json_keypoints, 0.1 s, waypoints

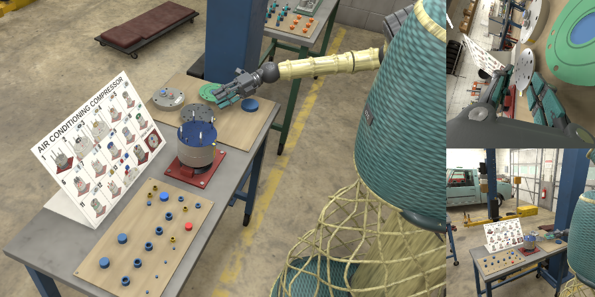R 561 -489 60, 83 48 -29, -25 -15 -96, 38. Camera 567 762 991, -2 -72 -69, -100 -4 7
{"arm": {"points": [462.1, -546.8, 95.2, 568.6, -484.8, 87.9, 554.0, -493.7, 32.2]}}

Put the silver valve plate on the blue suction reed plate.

{"arm": {"points": [476.8, -531.1, 75.4, 583.3, -469.0, 67.9, 568.7, -478.0, 12.2]}}
